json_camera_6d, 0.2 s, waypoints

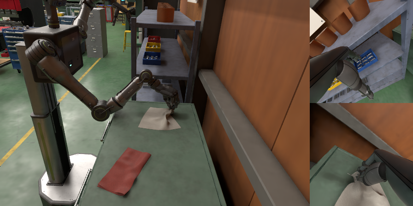R 106 22 1210, 20 89 41, 96 -9 -27, 0, tips 18 44 149, 30 59 150, 10 61 150, -12 51 67, -26 50 60. L -258 -621 1596, -5 88 47, -100 -5 0, 114, tips 18 13 147, 25 -124 148, 5 -125 149, -15 -125 145, -33 -123 122. Camera 1707, 5 -88 -47
{"right": {"position": [0.106, 0.022, 1.210], "rotation": [0.202, -0.450, 0.870, 0.959, -0.088, -0.268], "gripper": 0.000, "thumb": [0.018, 0.044, 0.149], "index": [0.030, 0.059, 0.150], "middle": [0.010, 0.061, 0.150], "ring": [-0.012, 0.051, 0.067], "little": [-0.026, 0.050, 0.060]}, "left": {"position": [-0.258, -0.621, 1.596], "rotation": [-0.021, 0.467, -0.884, -0.999, -0.050, -0.003], "gripper": 0.114, "thumb": [0.018, 0.013, 0.147], "index": [0.025, -0.124, 0.148], "middle": [0.005, -0.125, 0.149], "ring": [-0.015, -0.125, 0.145], "little": [-0.033, -0.123, 0.122]}}

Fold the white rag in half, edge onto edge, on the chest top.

{"right": {"position": [0.126, 0.040, 1.211], "rotation": [0.236, -0.443, 0.865, 0.971, 0.073, -0.228], "gripper": 0.000, "thumb": [0.021, 0.073, 0.138], "index": [0.024, 0.046, 0.143], "middle": [0.006, 0.048, 0.143], "ring": [-0.013, 0.052, 0.066], "little": [-0.026, 0.050, 0.060]}, "left": {"position": [-0.257, -0.621, 1.595], "rotation": [-0.021, 0.468, -0.884, -0.999, -0.050, -0.003], "gripper": 0.114, "thumb": [0.018, 0.013, 0.147], "index": [0.025, -0.124, 0.148], "middle": [0.005, -0.124, 0.149], "ring": [-0.015, -0.125, 0.145], "little": [-0.033, -0.123, 0.122]}}
